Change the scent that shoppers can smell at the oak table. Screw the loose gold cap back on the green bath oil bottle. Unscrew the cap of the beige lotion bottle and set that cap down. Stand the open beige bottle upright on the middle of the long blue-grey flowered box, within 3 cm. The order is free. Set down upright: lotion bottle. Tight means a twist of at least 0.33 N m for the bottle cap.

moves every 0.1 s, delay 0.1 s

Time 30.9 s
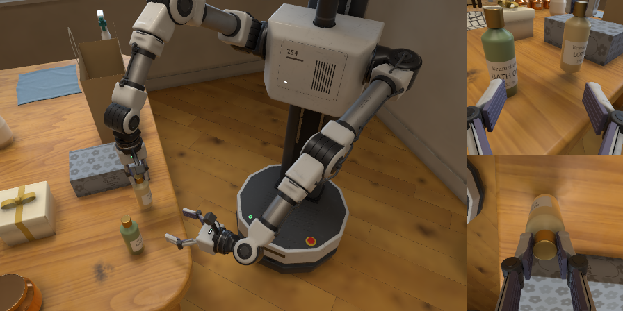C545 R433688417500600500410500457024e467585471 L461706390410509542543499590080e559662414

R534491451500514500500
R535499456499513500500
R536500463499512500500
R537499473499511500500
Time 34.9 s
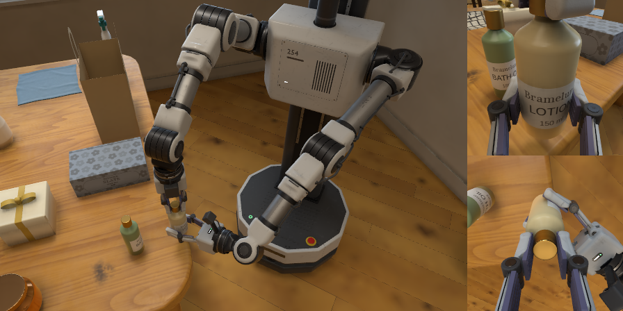C545 R463683388499600501591500541024e489593454 L461706389410510542543500590044e559661414

R502496501500442499500
R501495501500442499500
R501495501499442500500
R501494502499442500500
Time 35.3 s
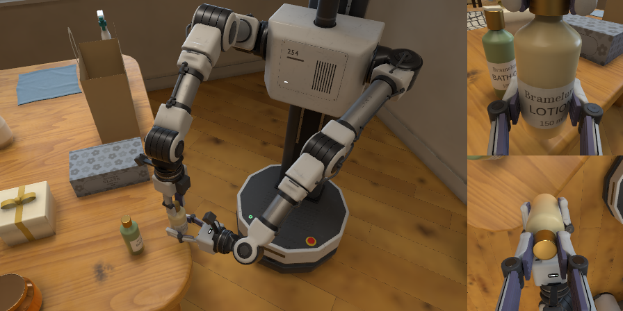C545 R463683388500600501533500594024e489593454 L461706389410510542543500590044e559661414

R501494502500442500500
R501494501500443500500
R501494501500454500500
R502497502500475500500
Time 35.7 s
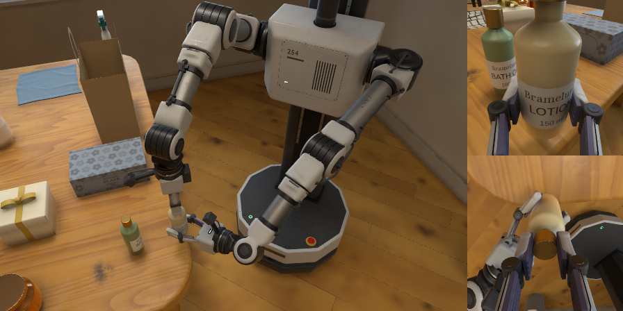C545 R463681388499600500459500591024e490592455 L461707389410510543543499590044e559662414

hold
R501500501
hold
R501498502
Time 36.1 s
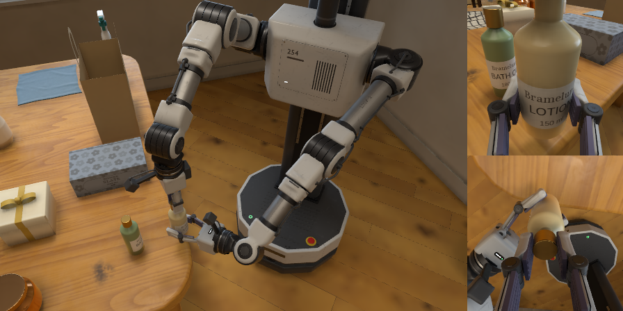C545 R463681388499600500453500588024e489592455 L461707389410509542543499590044e559662414

R499486504500502500500
R494476508500507500500
R483481519500521500500
R472496531500536500500
